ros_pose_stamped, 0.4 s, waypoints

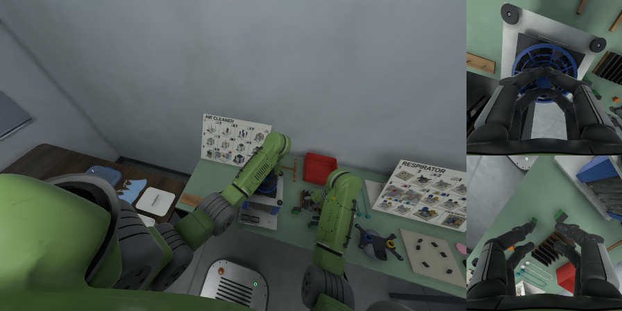R 453 -244 169, 0 0 -100, 69 72 0, 35, tips 18 -26 147, 18 25 146, -18 25 146, -18 -25 146. L 520 -11 212, 0 0 -100, 35 -94 0, 0, tips 19 4 146, 18 -6 146, -18 -6 145, -18 5 145. Base. Head 17 52. Camera 106 21 887, 59 18 -79, 30 -96 0
right_pose: {position: {x: 0.4534, y: -0.2444, z: 0.1695}, orientation: {x: 0.374, y: 0.927, z: 0.001, w: 0.001}}
right_gripper: {position: 0.0348}
right_thumb: {thumb_x: 0.0183, thumb_y: -0.0255, thumb_z: 0.1467}
right_index: {index_x: 0.0184, index_y: 0.0253, index_z: 0.1465}
right_middle: {middle_x: -0.0184, middle_y: 0.0250, middle_z: 0.1464}
right_ring: {ring_x: -0.0184, ring_y: -0.0253, ring_z: 0.1465}
left_pose: {position: {x: 0.5196, y: -0.0109, z: 0.2120}, orientation: {x: -0.984, y: -0.176, z: -0.003, w: 0.002}}
left_gripper: {position: 0.0000}
left_thumb: {thumb_x: 0.0192, thumb_y: 0.0039, thumb_z: 0.1456}
left_index: {index_x: 0.0184, index_y: -0.0059, index_z: 0.1455}
left_middle: {middle_x: -0.0184, middle_y: -0.0055, middle_z: 0.1452}
left_ring: {ring_x: -0.0184, ring_y: 0.0046, ring_z: 0.1451}
base: {forward: 0.0000, left: 0.0000, turn_left: 0.000}
head: {pan: 0.300, tilt: 0.901}

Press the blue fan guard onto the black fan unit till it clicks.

right_pose: {position: {x: 0.4534, y: -0.2443, z: 0.1695}, orientation: {x: 0.374, y: 0.927, z: 0.001, w: 0.002}}
right_gripper: {position: 0.0347}
right_index: {index_x: 0.0184, index_y: 0.0252, index_z: 0.1463}
right_middle: {middle_x: -0.0184, middle_y: 0.0247, middle_z: 0.1464}
right_ring: {ring_x: -0.0184, ring_y: -0.0255, ring_z: 0.1464}
left_pose: {position: {x: 0.5190, y: -0.0090, z: 0.2100}, orientation: {x: -0.984, y: -0.176, z: -0.007, w: -0.001}}
left_thumb: {thumb_x: 0.0180, thumb_y: -0.0155, thumb_z: 0.1340}
left_index: {index_x: 0.0184, index_y: 0.0239, index_z: 0.1266}
left_middle: {middle_x: -0.0184, middle_y: 0.0225, middle_z: 0.1272}
left_ring: {ring_x: -0.0184, ring_y: -0.0233, ring_z: 0.1278}
base: {forward: 0.0001, left: 0.0000, turn_left: 0.000}
